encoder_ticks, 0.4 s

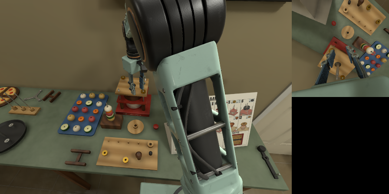R joints -44 27 -26 91 12 65 149, 496 219 252, 1 -1 -100, -73 68 -2, 45. Torso joints 449. Base. Head 4 46. Camera 0 141 706, 69 5 -72, 7 -100 0
1542,2357,1757,3081,2180,2784,3745,45,449,0,0,2048,2094,2572

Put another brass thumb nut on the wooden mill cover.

1488,2270,1849,3193,2116,2740,3496,45,449,0,0,2048,2094,2572
